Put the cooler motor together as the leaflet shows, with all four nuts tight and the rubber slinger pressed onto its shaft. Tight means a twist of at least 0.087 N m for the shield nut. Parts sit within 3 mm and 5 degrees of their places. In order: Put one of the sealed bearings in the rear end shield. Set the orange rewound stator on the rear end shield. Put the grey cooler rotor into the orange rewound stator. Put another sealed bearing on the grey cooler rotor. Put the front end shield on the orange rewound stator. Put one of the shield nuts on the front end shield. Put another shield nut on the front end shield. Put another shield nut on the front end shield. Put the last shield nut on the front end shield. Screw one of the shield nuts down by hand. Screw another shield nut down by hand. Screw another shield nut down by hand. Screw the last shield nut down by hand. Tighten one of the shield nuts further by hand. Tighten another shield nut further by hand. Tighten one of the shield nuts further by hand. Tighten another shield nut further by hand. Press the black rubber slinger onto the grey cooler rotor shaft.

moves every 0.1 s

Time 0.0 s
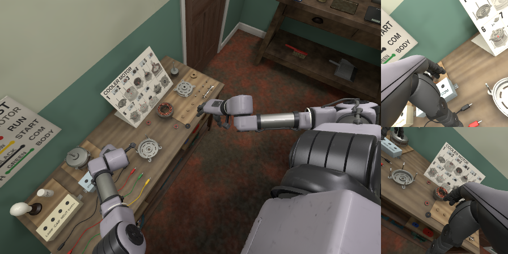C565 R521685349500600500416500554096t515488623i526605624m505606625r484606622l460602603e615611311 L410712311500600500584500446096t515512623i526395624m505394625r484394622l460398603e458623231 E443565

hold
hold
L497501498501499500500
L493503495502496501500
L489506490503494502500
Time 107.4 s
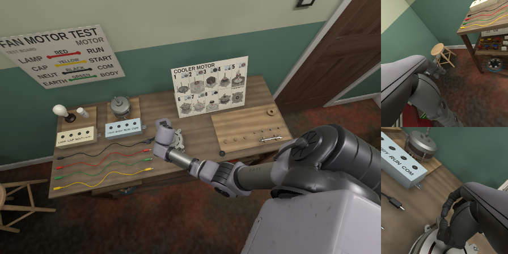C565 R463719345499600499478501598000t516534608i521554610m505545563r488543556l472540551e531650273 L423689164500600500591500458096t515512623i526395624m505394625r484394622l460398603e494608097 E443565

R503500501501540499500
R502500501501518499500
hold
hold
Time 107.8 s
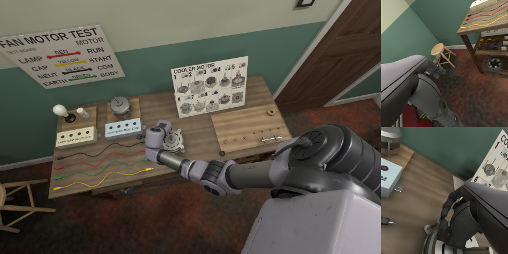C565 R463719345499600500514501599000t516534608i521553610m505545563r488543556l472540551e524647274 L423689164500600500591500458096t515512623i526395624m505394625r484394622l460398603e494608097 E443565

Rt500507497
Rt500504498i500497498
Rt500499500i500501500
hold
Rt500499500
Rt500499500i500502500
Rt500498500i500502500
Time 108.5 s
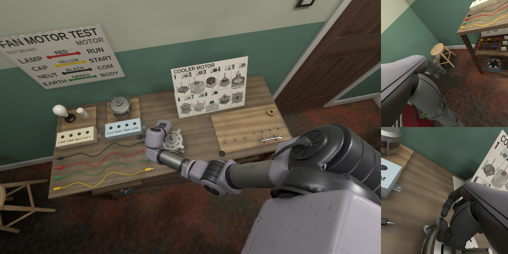C565 R464719345499600500514500599002t516533609i522554610m505545563r488543556l472540551e524647274 L423689164500600500591500458096t515512623i526395624m505394625r484394622l460398603e494608097 E443565

Rt500494500i501506500m500500501r500499501l500500501
Rt500495500i501507500m500499505r500498505l500499504
Rt500498500m500500506r500499505
Rt499501500m500500506r500499505l500499504
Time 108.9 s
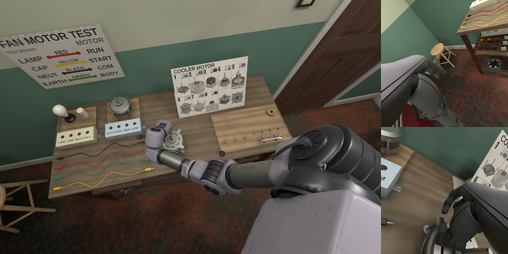C565 R464719345500600500514500599010t516528609i522561610m505544567r488541560l472539554e524647274 L423689164500600500591500458096t515512623i526395624m505394625r484394622l460398603e494608097 E443565

R500498500t499503500m500500506r500499505l500499504
R500494500t500502500r500499504l500499504
R500490500m500500503r500499503l500499503
R500486501l500499502
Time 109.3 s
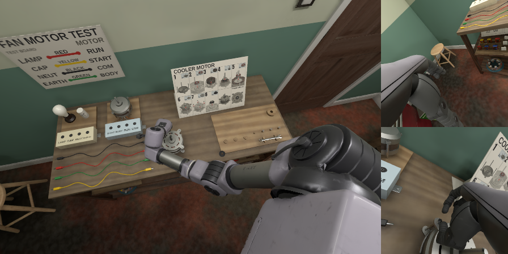C565 R464717345499600500514500599008t516530609i522562610m505544573r489540565l473538559e524647273 L423689164500600500591500458096t515512623i526395624m505394625r484394622l460398603e494608097 E443565

R508477501500501500500t500499500i500502500m500500501
R521466501500503500500
R536468502500504500500
R548478503500504499500
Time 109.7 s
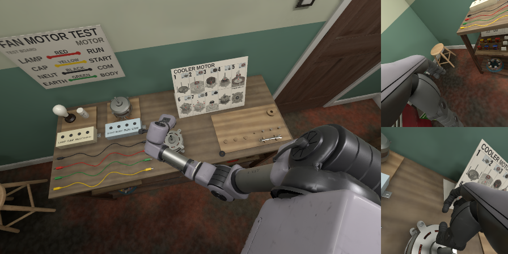C565 R472705345499600500517500599009t516529609i522564610m505544574r489540566l473538560e531650269 L423689164500600500591500458096t515512623i526395624m505394625r484394622l460398603e494608096 E443565

R556489504500504499500
R557497503500504499500
R557501503500504500500
R556503504500504500500
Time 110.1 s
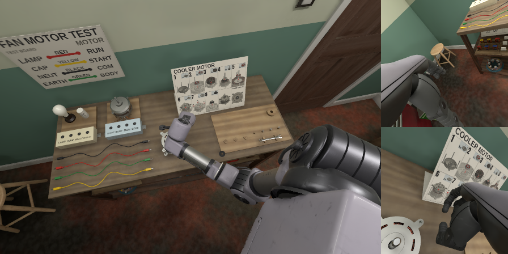C565 R496702347499600500523500597010t516529609i522564610m505544574r489540566l473538560e552654268 L423689164500600500591500458096t515512623i526395624m505394625r484394622l460398603e494608096 E443565

R556505504500503499500
R557506504500503499500
R558508503499504500500
R556509503499504500500
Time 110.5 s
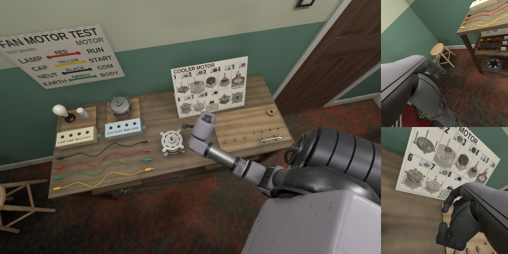C565 R520705348499600500528501596010t516529609i522564610m505544574r489540566l473538560e575652270 L423689164500600500591500458096t515512623i526395624m505394625r484394622l460398603e494608096 E443565

R557510503500503499500
R557510503500503500500
R556511503500503500500
R555511504500503500500
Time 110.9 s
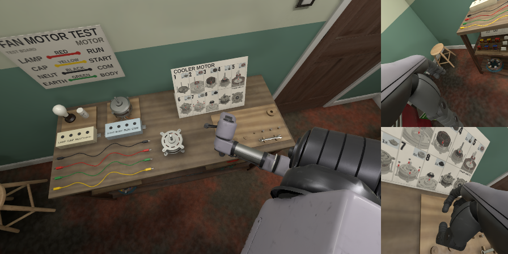C565 R542708349499600499532501595010t516529609i522564610m505544574r489540566l473538560e599642275 L423689164500600500591500458096t515512623i526395624m505394625r484394622l460398603e494608096 E443565

R554512504500503500500
R555513503500504500500
R554513503500504500500
R554514504500503500500
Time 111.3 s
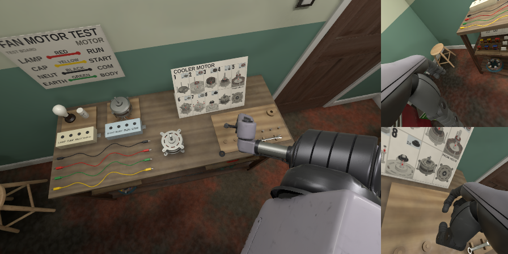C565 R568715351499600499537501593010t516529609i522564610m505544574r489540566l473538560e616629281 L423689164500600500591500458096t515512623i526395624m505394625r484394622l460398603e494608096 E443565

R554514504500503499500
R554515503500504499500
R555516503500504500500
R555516503500504500500
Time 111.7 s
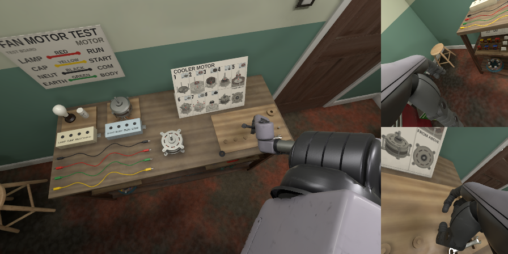C565 R591721352499600499542501591010t516529609i522564610m505544574r489540566l473538560e623619285 L423689164500600500591500458096t515512623i526395624m505394625r484394622l460398603e494608096 E443565

R550513503501504500500
R538510502501504500500
R523507501
hold
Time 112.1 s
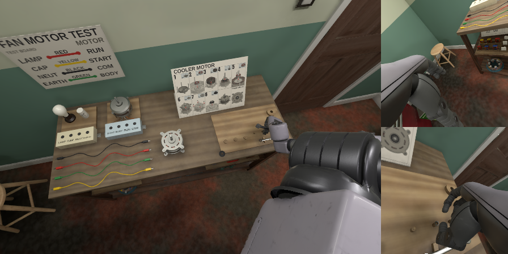C565 R608726353499600500546500589010t516529609i522564610m505544574r489540566l473538560e625616285 L423689164500600500591500458096t515512623i526395624m505394625r484394622l460398603e494608096 E443565

hold
R500500500
hold
R500502500
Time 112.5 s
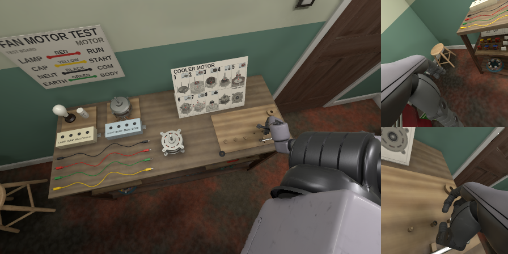C565 R609726353499600500546500589010t516529609i522564610m505544574r489540566l473538560e625616285 L423689164500600500591500458096t515512623i526395624m505394625r484394622l460398603e494608097 E443565

R498509500
R498515499
R498514498
R500510499
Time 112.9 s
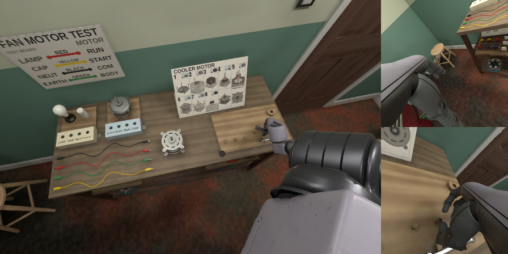C565 R608731353499600500546500589010t516529609i522564610m505544574r489540566l473538560e622621283 L423689164500600500591500458096t515512623i526395624m505394625r484394622l460398603e494608097 E443565

R501508500
R499507500
R499505500
R500503500
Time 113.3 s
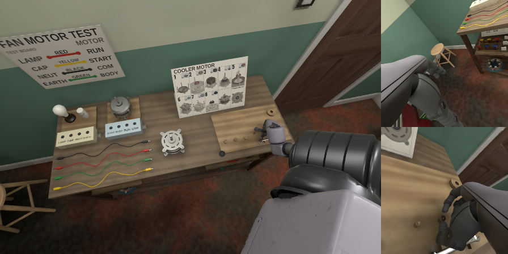C565 R608734353499600500546500589010t516529609i522564610m505544574r489540566l473538560e620624282 L423689164500600500591500458096t515512623i526395624m505394625r484394622l460398603e494608097 E443565

hold
hold
Rt500503500i500498500
Rt500506500i500495500
Ri500495500
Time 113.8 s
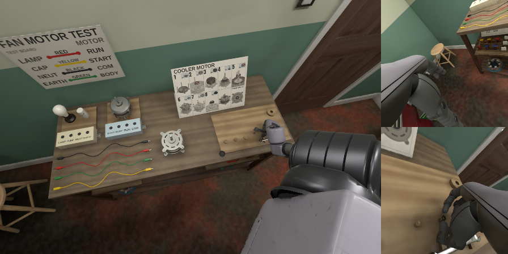C565 R608734353499600500546500589006t516532609i522562610m505544574r489540566l473538560e620625282 L423689164500600500591500458096t515512623i526395624m505394625r484394622l460398603e494608097 E443565

Ri500495500
Ri500495500
Rt500501500i500495500
Rt500502500i500494500
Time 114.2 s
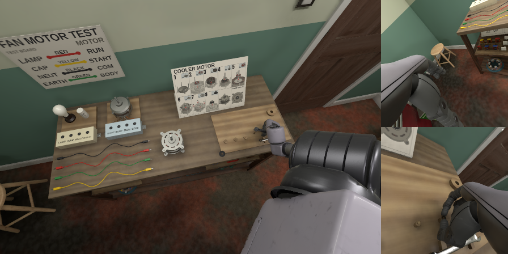C565 R608734353499600500546500589000t516535609i522556610m505544574r489540566l473538560e620625282 L423689164500600500591500458096t515512623i526395624m505394625r484394622l460398603e494608097 E443565

Rt500499499i500499499
R500501500t501502498i500497497m500500499l500500499
Rt501504498i500497497m500500497r500500498l500500498
Ri500496498r500500497l500500497
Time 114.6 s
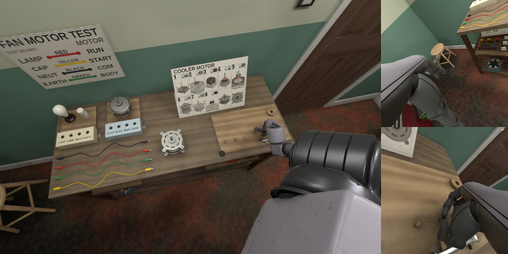C565 R608734353499600500546500589000t516535608i522555609m505544573r489540565l473538559e619625282 L423689164500600500591500458096t515512623i526395624m505394625r484394622l460398603e494608097 E443565

Rm500500497
Rm500500497r500500497l500500498
Rm500500497l500501498
hold
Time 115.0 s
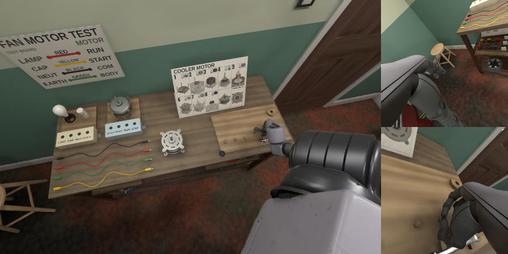C565 R608734353499600500546500589000t516535608i522555610m505544569r489540561l473538555e620625282 L423689164500600500591500458096t515512623i526395624m505394625r484394622l460398603e494608097 E443565

Rm500500498r500501499
hold
R500500500
R500496500
R500493500
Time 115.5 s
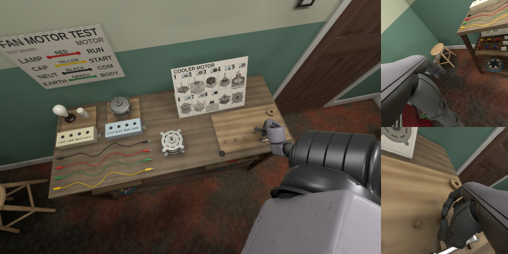C565 R608733353499600500546500589000t516535608i522555610m505544567r489541560l473539555e620624282 L423689164500600500591500458096t515512623i526395624m505394625r484394622l460398603e494608097 E443565

R501491500t501505498i500495498r500501499l500500499
R498490499498498498500t501506497i500494497m500500498r500501498l500501498
R488491498492491491500
R476493495485483484500t501508497i500493496m500500497r500501497l500501498
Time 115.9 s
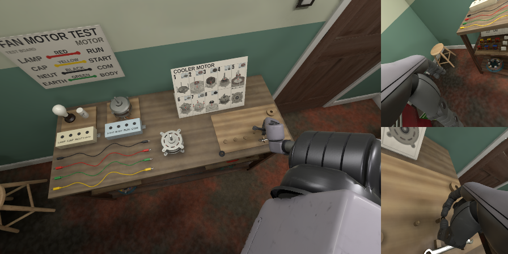C565 R605729352509599493538503592000t515535608i521554610m505544565r488542558l472539553e622621284 L423689164500600500591500458096t515512623i526395624m505394625r484394622l460398603e494608097 E443565

R468499491480477482500
R465503487476474484500
R460505483474472487500m500501499l500501499
R457503482473470490500
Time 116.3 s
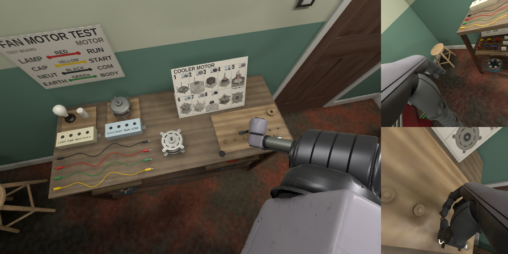C565 R591729345537588469504532595000t515536609i522554610m505544563r488543556l472540552e615628286 L423689164500600500591500458096t515512623i526395624m505394625r484394622l460398603e494608097 E443565

R452502481472467494500
R449500482471465497500
R446497482471463501500
R444494483473461505500
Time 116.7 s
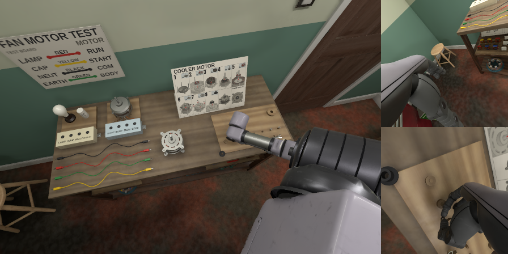C565 R570728337558572462462565565000t515536609i522554610m505545563r488543556l472541551e602638287 L423689164500600500591500458096t515512623i526395624m505394625r484394622l460398603e494608097 E443565

R446492484476462508500
R445491485476461510500
R444489488478460513500
R446487490481461515500
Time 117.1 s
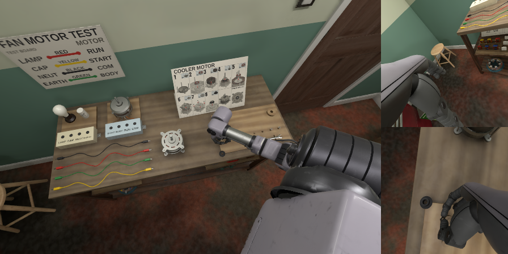C565 R547724332565572475428569509000t515536609i522554610m505545563r488543556l472541551e588645289 L423689164500600500591500458096t515512623i526395624m505394625r484394622l460398603e494608097 E443565

R447486491484462517500
R447486492485462519500
R448486493487463520500
R449486494488464522500
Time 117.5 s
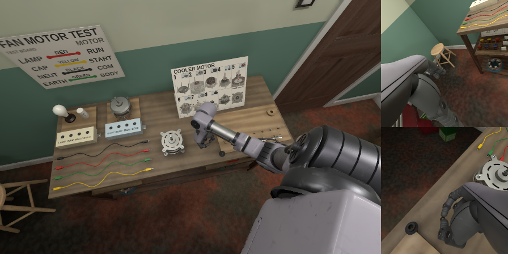C565 R523718329552585493423543453000t515536609i522554610m505545563r488543556l472541551e573648291 L423689164500600500591500458096t515512623i526395624m505394625r484394622l460398603e494608097 E443565

R448485494490464524500
R449485494491464524500
R450486492493464525500
R453490492494467525500
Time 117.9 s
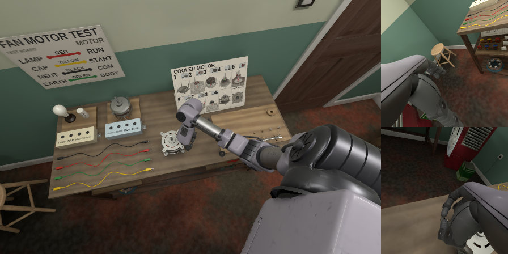C565 R500713326518598502450511414000t515536609i522554610m505545563r488543556l472541551e559649293 L423689164500600500591500458096t515512623i526395624m505394625r484394622l460398603e494608097 E443565

R463498494495474521500
R475505496497482515500
R488505498
R496502499500498502500
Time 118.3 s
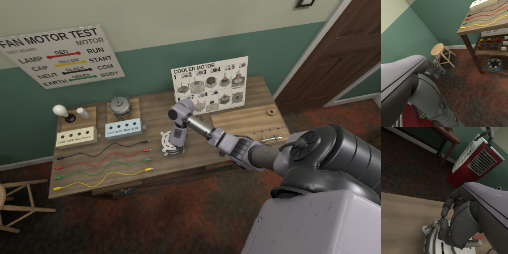C565 R490714325501600500469500405000t515536609i522554610m505545563r488543556l472541551e550649294 L423689164500600500591500458096t515512623i526395624m505394625r484394622l460398603e494608097 E443565

hold
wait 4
R501500501
hold
hold
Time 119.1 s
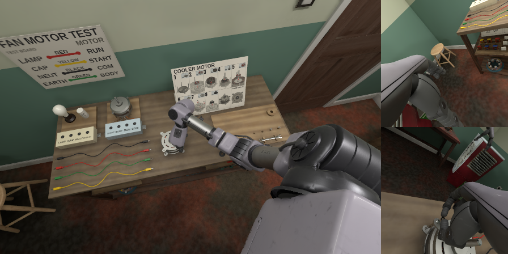C565 R490714325500600500469501405000t515536609i522554610m505545563r488543556l472541551e550649294 L423689164500600500591500458096t515512623i526395624m505394625r484394622l460398603e494608096 E443565

hold
R501503500
R502506499
R502507499
R501506500
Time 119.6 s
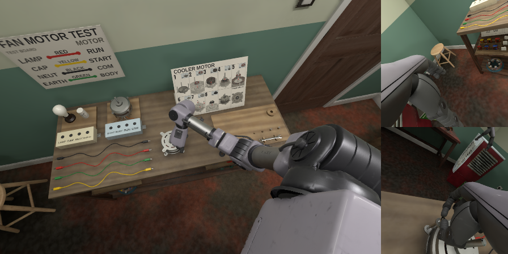C565 R491716324501600500469500405000t515536609i522554610m505545563r488543556l472541551e550649294 L423689164500600500591500458096t515512623i526395624m505394625r484394622l460398603e494608097 E443565

hold
hold
hold
R499502499
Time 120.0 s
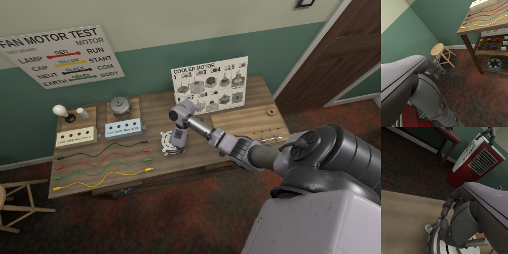C565 R491717325500600500469501405000t515536609i522554610m505545563r488543556l472541551e550649294 L423689164500600500591500458096t515512623i526395624m505394625r484394622l460398603e494608097 E443565

R499503498
R498503498
hold
R499501500
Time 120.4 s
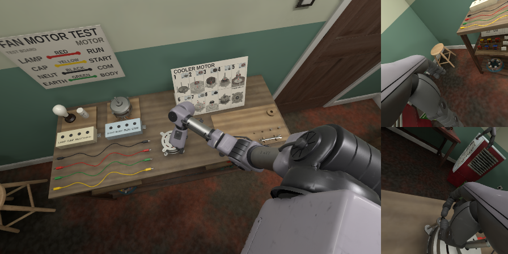C565 R491718324501600500469501405000t515536609i522554610m505545563r488543556l472541551e549649294 L423689164500600500591500458096t515512623i526395624m505394625r484394622l460398603e494608097 E443565

R500501499
R499501499
R499501500
R499501500
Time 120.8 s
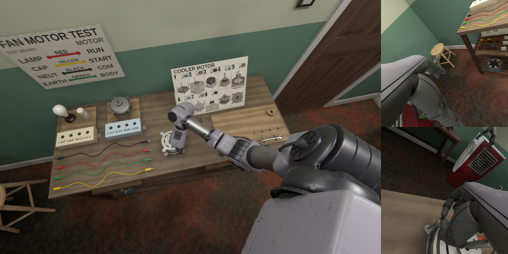C565 R490718324501600500469501405000t515536609i522554610m505545563r488543556l472541551e548649293 L423689164500600500591500458096t515512623i526395624m505394625r484394622l460398603e494608097 E443565

R500501499
R501501500t502508496r500500499
R501501501
R500501500
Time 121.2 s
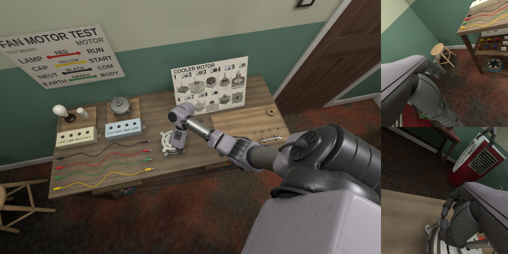C565 R490719324500600500469501405000t515536609i521554610m505545563r488543556l472541551e548649293 L423689164500600500591500458096t515512623i526395624m505394625r484394622l460398603e494608096 E443565

R500502500
hold
R500502500
R500502500500506500500
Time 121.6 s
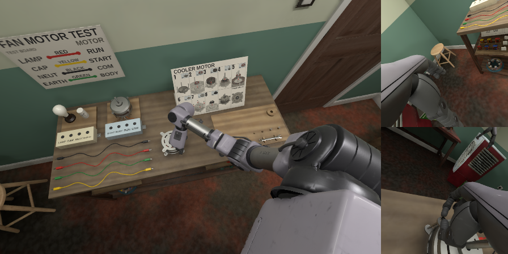C565 R490719324501600500468501405000t515536609i522554610m505545563r488543556l472541551e548649293 L423689164500600500591500458096t515512623i526395624m505394625r484394622l460398603e494608097 E443565

R500502500500511500500
R500501500500514500500
R500501501500517500500
R500502502500530500500
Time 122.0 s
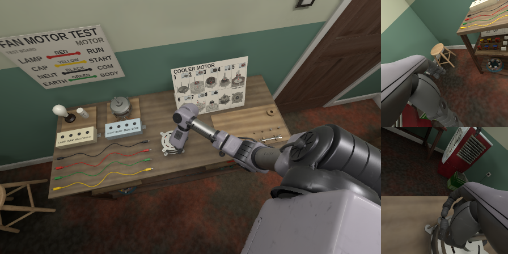C565 R490719324501600500446501416000t515536608i522555610m505545563r488543556l472541551e554650293 L423689164500600500591500458096t515512623i526395624m505394625r484394622l460398603e494608096 E443565

R500502502500544500500
R501502502500551501500
R501501503501553501500
R501501503501554500500
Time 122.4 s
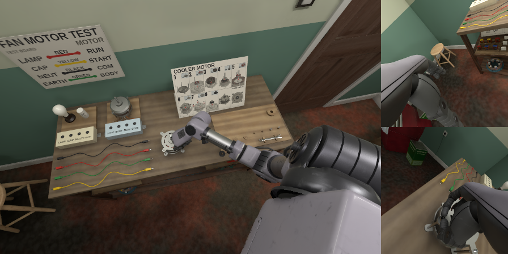C565 R490719325501600500404501474000t516536608i522555610m505545563r488543556l472541551e569651284 L423689164500600500591500458096t515512623i526395624m505394625r484394622l460398603e494608097 E443565

R501501503500553500500
R502501503501553501500
R503501502501553500500
R503501502501553500500
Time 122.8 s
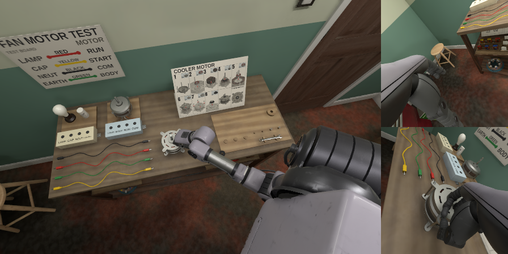C565 R491719326501600498413501549000t516536608i522555610m505545563r488543556l472541551e571652265 L423689164500600500591500458096t515512623i526395624m505394625r484394622l460398603e494608097 E443565

R503501501501552500500
R503501500501552500500
R502501500501549499500
R501501501502531499500
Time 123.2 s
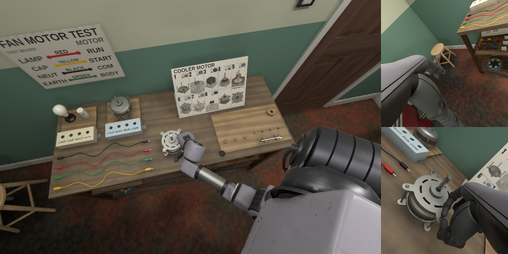C565 R492719325500600499466501594000t516535608i522554610m505545563r488543556l472541551e561652251 L423689164500600500591500458096t515512623i526395624m505394625r484394622l460398603e494608097 E443565

hold
R501501501501502500500
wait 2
Rt501506497i500496498
Rt500502499i500498499
Rt500499500i500501500
hold
Rt500499500i500502500
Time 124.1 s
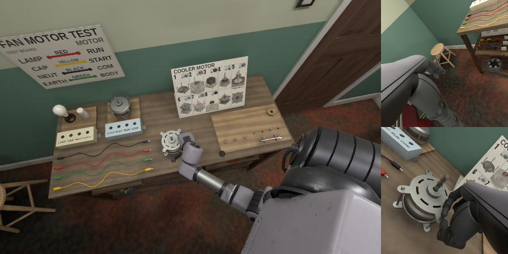C565 R492719326500600500471500596001t516534608i522555610m505545563r488543556l472541551e560652250 L423689164500600500591500458096t515512623i526395624m505394625r484394622l460398603e494608097 E443565

R500500501t500498500i500502500
Rt500496500i500503500
Rt500494500i501507500m500499503r500499503l500499502
Rt500496500m500499507r500498506l501498505
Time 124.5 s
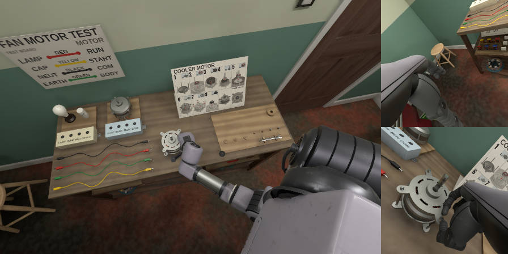C565 R492719326500600500471500596006t516530608i522558610m505545564r488542556l472540552e559652251 L423689164500600500591500458096t515512623i526395624m505394625r484394622l460398603e494608096 E443565

Rt500499500m500498507r500498508l501498506
R500499500t500502500i500501500m500500506l500498505
R500496500m500500504r500499504l500499503
R500493500m500501503
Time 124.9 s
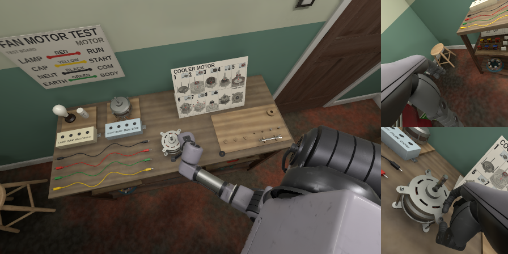C565 R492719326500600500471500596008t516530608i522563610m505543572r489540564l473538558e560652250 L423689164500600500591500458096t515512623i526395624m505394625r484394622l460398603e494608096 E443565

R500489499m500500502r500500502l500500501
R502487500499501500500t499498500i500501500l500500501
R513491503500505500500m500500501
R526498507500508500500
